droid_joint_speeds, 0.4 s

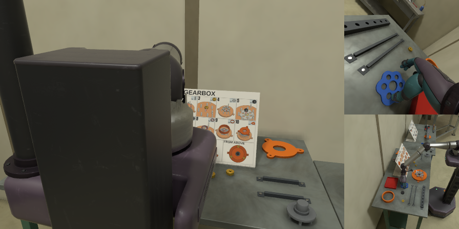R joints -14 93 33 39 6 48 -95, 584 374 42, 0 0 -100, -23 97 0, 83, tips 15 -2 124, 24 95 126, 6 96 125, -10 40 66, -22 39 60. Torso joints 914. Base. Camera -351 -159 586, 89 27 -36, 28 -96 -1

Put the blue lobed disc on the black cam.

[-0.03, 0.14, 0.02, -0.14, 0.01, 0.01, -0.06, 0.14, 0.000, 0.000, 0.000, 0.000, 0.000, 0.000, 0.000, 0.000, 0.000, 0.000, 0.000, 0.000, 0.000, 0.000, 0.000, 0.000, 0.000, 0.000, 0.000]
